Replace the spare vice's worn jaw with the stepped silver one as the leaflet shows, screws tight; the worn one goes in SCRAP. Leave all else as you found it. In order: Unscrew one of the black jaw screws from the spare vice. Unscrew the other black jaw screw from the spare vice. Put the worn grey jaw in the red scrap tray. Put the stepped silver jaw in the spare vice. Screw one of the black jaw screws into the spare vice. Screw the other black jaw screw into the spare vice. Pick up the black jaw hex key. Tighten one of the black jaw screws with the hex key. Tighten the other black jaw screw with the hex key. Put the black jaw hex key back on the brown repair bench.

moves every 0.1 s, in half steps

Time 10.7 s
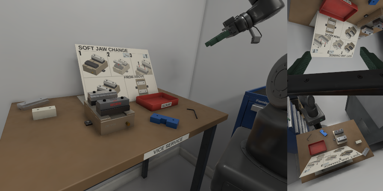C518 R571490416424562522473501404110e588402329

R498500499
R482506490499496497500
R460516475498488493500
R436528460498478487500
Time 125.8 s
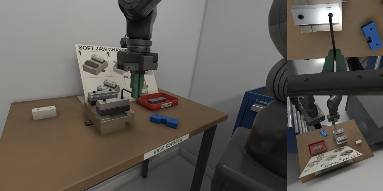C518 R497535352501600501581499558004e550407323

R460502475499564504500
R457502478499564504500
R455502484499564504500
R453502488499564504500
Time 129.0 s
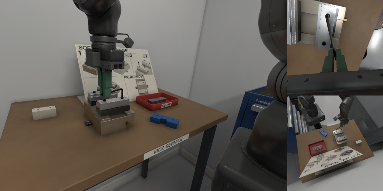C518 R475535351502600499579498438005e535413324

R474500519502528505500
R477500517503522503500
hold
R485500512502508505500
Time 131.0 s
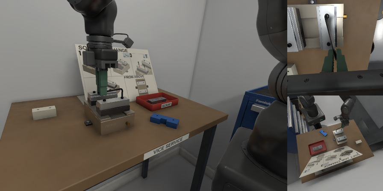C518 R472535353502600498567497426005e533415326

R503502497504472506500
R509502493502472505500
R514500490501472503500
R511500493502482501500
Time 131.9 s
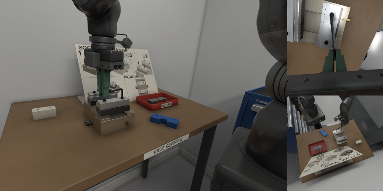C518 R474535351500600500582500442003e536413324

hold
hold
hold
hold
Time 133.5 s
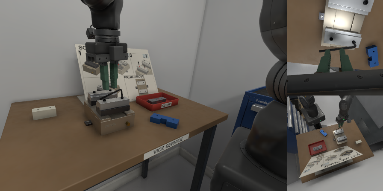C518 R478530356504600506553493584019e539411324

R511500512499392491500
R511500512500392489500
R511500512498390489500
R511500512498390489500
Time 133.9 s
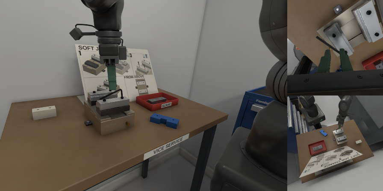C518 R479531358506599508475493597019e539412325

R512500513498394489500
R511504510498406489500
R509510510497422490500
R508520507498450493500
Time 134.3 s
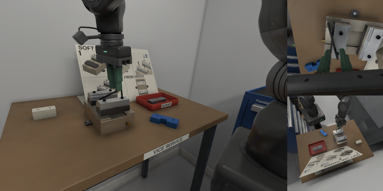C518 R481532360508599511425499566019e538412325

R506528506499476496500
R503520503
hold
R503498499
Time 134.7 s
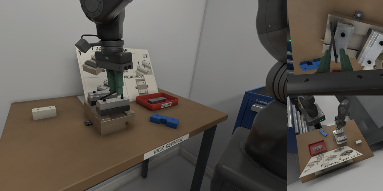C518 R481536361509599511418500558019e536413326

hold
R503498499499500502480
hold
R502500501500500500500
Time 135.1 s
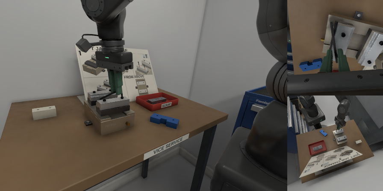C518 R482536361508599511418500558011e536413326

R502500501
hold
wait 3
R502496501497500503500
R501492503494500506500
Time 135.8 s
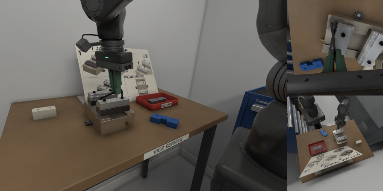C518 R482536361508599510418500557003e536413326

R501486503491502507500
R503482503491500507500
R503480503489500507500
R502480501489494507500
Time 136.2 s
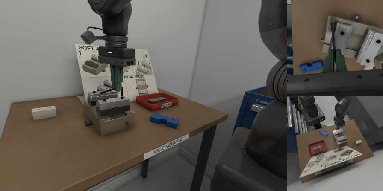C518 R482533362502600503418500558003e540411327

R497482490492464504500
R493484478497428501500
R488486474500408500500
R487490476500402500500
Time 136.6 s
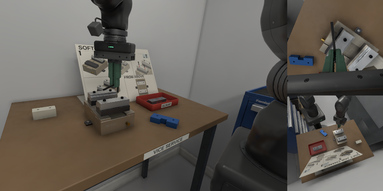C518 R480529359500600500401500517003e542410326

R488494481499404502500
R490498486499414502500
R494500494500446500500
R499500497500480500500
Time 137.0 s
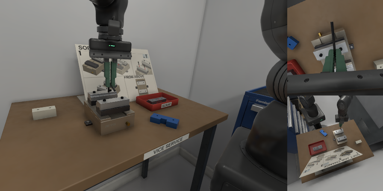C518 R477529356500600500409500460003e541411325

hold
hold
hold
hold
R503498503
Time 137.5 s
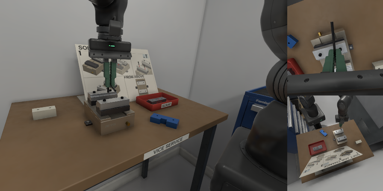C518 R477529355500600500409500458003e541411325

hold
R502498501
hold
hold
R497508490
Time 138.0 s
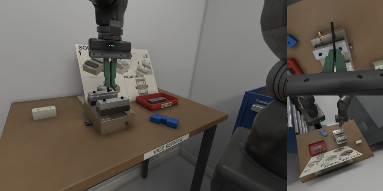C518 R477529356500600500409500459003e541411325

R491516482500498500500
R491518482
R495516485
R498512493
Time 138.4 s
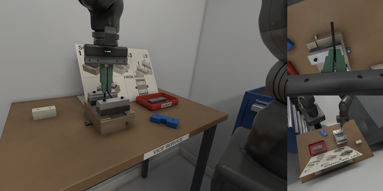C518 R475533352500600500409500458003e538412324

R501508498
R502506501
R503506499500504500500
R499506497500516500500
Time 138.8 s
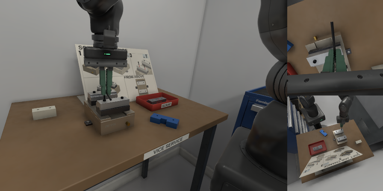C518 R475534352500600500409500459003e537412324

R497504497500528500500
R494504498498534499500
R494504498498536499500
R494504498498536499500
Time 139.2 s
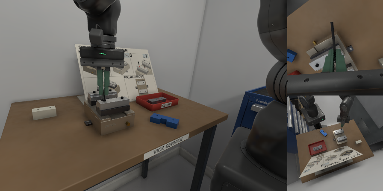C518 R473534352500600500401500484003e536413324

R496504499500534500500
R498504499500522500500
hold
hold
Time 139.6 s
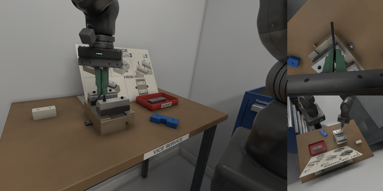C518 R473534351500600501400500496003e535413324

R500504500497516501500
R496504501497530501500
R495504502498536499500
R495504502498536499500
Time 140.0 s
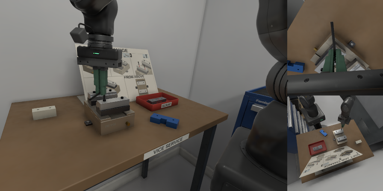C518 R472534351500600500401500514003e535414324

R495504502500538500500
R495504502500536500500
R499504502500522500500
R502504501
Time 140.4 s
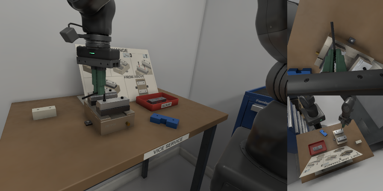C518 R470534352500600501407500536003e534414324

hold
hold
R499504502498516499500
R497504503498530499500
R496504505498536499500
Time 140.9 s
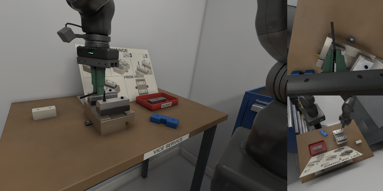C518 R470534352500600500411500546003e533414325

R496504505499536502500
R496504505499536502500
R498504506500534500500
R499500504500522500500
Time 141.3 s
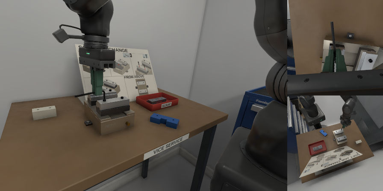C518 R468535353500600500426500567003e532415325

hold
hold
R504500499500500500516
hold
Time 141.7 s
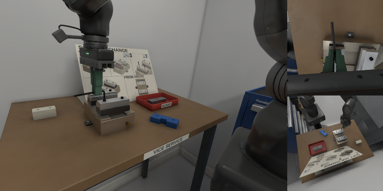C518 R468535353500600500428500570003e532415325

hold
hold
R499498497
R488502485503498497500
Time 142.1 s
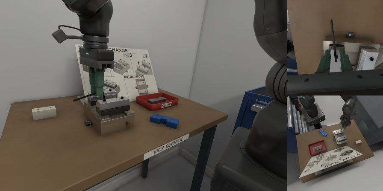C518 R468535353500600500428500570019e532415325

R478506471509496493500
R471508462512494489500
R471508462512494489500
R475508468509496493500
